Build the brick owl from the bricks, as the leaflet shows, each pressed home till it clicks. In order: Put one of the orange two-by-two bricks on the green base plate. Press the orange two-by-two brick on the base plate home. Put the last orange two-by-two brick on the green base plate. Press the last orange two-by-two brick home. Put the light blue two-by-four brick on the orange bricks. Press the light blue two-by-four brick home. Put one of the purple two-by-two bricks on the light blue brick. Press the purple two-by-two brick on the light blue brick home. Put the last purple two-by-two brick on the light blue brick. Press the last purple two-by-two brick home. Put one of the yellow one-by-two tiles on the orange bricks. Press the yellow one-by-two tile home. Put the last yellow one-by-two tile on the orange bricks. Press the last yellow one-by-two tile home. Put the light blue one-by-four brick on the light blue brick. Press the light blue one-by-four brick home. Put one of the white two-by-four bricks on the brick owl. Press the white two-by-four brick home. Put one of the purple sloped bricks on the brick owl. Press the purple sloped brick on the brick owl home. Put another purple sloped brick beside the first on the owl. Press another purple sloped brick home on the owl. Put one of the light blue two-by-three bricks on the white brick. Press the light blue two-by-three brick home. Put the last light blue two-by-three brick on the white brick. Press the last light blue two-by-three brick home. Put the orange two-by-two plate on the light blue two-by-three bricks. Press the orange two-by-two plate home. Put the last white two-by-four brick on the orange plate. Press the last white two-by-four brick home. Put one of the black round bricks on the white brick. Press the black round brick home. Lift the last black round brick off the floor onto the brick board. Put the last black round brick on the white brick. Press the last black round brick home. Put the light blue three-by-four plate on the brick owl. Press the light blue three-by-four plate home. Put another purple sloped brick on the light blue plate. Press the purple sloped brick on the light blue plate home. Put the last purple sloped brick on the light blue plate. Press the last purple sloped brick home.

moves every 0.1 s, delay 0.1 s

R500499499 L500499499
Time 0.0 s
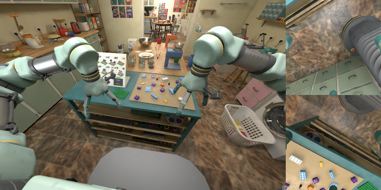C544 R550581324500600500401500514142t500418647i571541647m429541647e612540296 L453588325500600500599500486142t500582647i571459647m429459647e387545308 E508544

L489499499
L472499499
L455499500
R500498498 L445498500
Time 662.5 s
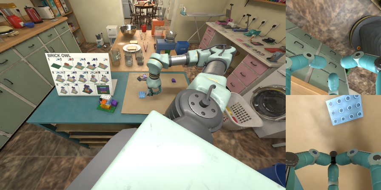C551 R516621353500600500566500576010t500487633i512506633m489506633e584553346 L369583192500600500542500591027t500522633i518489633m482490633e394539128 E446550

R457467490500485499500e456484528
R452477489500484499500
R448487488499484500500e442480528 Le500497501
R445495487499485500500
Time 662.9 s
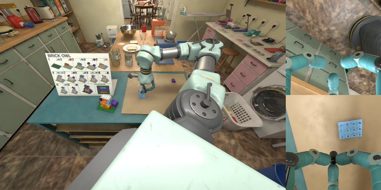C551 R502612350501600500552500585010t500487633i512506633m489506633e569548355 L369584192500600500542500591027t500522633i518489633m482490633e394539128 E446550

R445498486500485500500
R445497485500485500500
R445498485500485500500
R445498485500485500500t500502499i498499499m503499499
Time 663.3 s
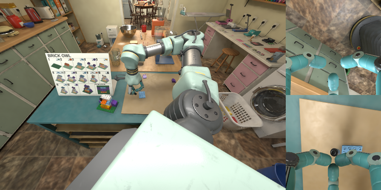C551 R485612346502600500538500593004t500489632i508505631m492504631e550543361 L370584191500600500542500591027t500522633i518489633m482490633e395539127 E446550

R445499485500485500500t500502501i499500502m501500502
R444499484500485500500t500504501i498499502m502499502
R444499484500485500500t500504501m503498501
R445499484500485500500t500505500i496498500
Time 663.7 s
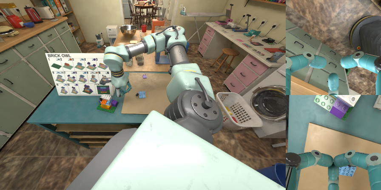C551 R467612342502600500522500598001t500491633i508505633m493504633e529541363 L370584191501600500542500591027t500522633i518489633m482490633e395539127 E446550

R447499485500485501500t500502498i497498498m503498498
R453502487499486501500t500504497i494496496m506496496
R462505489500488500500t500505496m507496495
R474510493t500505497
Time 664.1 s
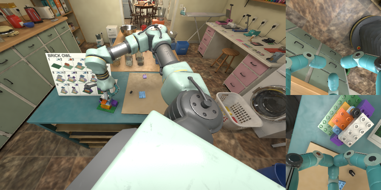C551 R451612338502600500506500600000t500492633i507504633m494504633e513540362 L370584191501600500542500591027t500522633i518489633m482490633e395539127 E446550

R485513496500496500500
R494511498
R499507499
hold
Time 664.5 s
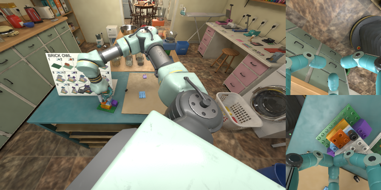C551 R445616336503600500501500600000t500492633i507504633m494504633e508542361 L370584191501600500542500591027t500522633i518489633m482490633e396539127 E446550

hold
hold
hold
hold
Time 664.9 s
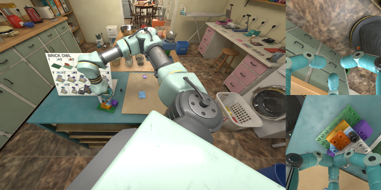C551 R445616336503600500501500600000t500492633i507504633m494504633e508542361 L370584191501600500542500591027t500522633i518489633m482490633e395539127 E446550

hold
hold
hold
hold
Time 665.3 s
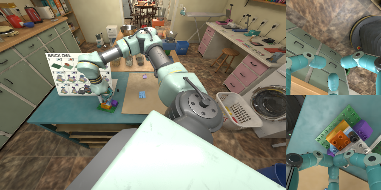C551 R445616336503600500501500600000t500492633i507504633m494504633e508542361 L370584191501600500542500591027t500522633i518489633m482490633e395539127 E446550

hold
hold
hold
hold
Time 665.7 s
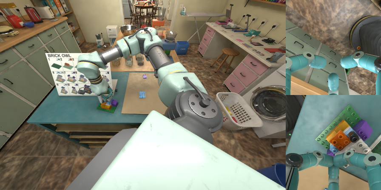C551 R445616336503600500501500600000t500492633i507504633m494504633e508542361 L370584191501600500542500591027t500522633i518489633m482490633e395539127 E446550

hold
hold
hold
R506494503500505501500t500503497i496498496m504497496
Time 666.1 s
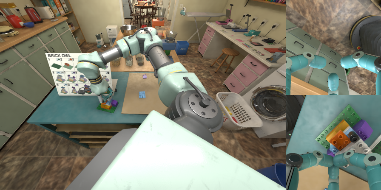C551 R445616336503600500501500600000t500492633i507504633m494504633e508542361 L370584191501600500542500591027t500522633i518489633m482490633e395539127 E446550

R511488506500510502500t500494500i504502499m495502499
R517482509500516502500t500485501i512507499m486507499
R520481511500520502500t500485500i515509500m484509500
R522484514498521503500t500488500
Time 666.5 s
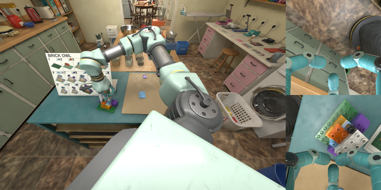C551 R449612339501600500515500599022t500480634i516509632m484509632e514541362 L370584191501600500542500591027t500522633i518489633m482490633e395539127 E446550

R521489517495521504500t500494499
R521494519493521505500
R521498521492521505500
R521499521491520506500
